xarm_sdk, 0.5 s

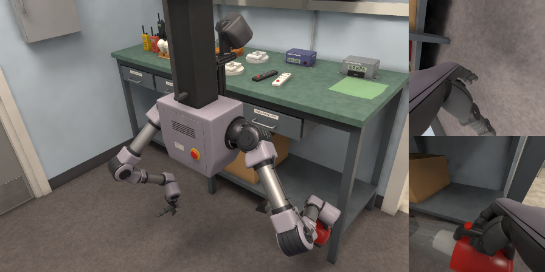R 328 -335 392, 0 52 -86, 100 -1 0, 6, tips 15 34 123, 22 60 126, 5 51 125, -11 50 121, -30 55 109. L -18 329 246, -50 46 -73, -85 -11 51, 96, tips 15 12 123, 26 -105 124, 5 -106 125, -16 -106 122, -40 -102 103. Base. Camera -727 -780 1486, 59 62 -51, 69 -72 -8
right.set_servo_cartesian([327.6, -335.5, 391.9, 179.9, -31.2, 89.7])
right.set_gripper_position(55)
right.move_thumb(14.8, 34.1, 123.4)
right.move_index(21.6, 59.7, 125.7)
right.move_middle(5.0, 50.9, 124.5)
right.move_ring(-11.0, 49.8, 120.7)
right.move_little(-29.8, 55.2, 108.7)
left.set_servo_cartesian([-18.0, 328.6, 246.3, 145.3, 26.7, -100.1])
left.set_gripper_position(850)
left.move_thumb(15.0, 12.0, 123.1)
left.move_index(25.9, -105.4, 124.4)
left.move_middle(5.0, -106.2, 125.3)
left.move_ring(-16.1, -106.3, 121.7)
left.move_little(-39.7, -102.0, 103.2)
base.move(0.0, 0.0, 0.0)

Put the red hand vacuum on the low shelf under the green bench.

right.set_servo_cartesian([347.2, -294.2, 398.0, 180.0, -32.3, 89.7])
right.set_gripper_position(0)
right.move_thumb(20.5, 65.4, 109.2)
right.move_index(19.6, 32.8, 111.7)
right.move_middle(5.0, 46.2, 121.8)
right.move_ring(-11.0, 54.6, 123.5)
right.move_little(-30.4, 54.3, 108.6)
left.set_servo_cartesian([-17.5, 327.6, 245.8, 145.4, 26.7, -100.1])
base.move(0.0, -0.1, 0.0)
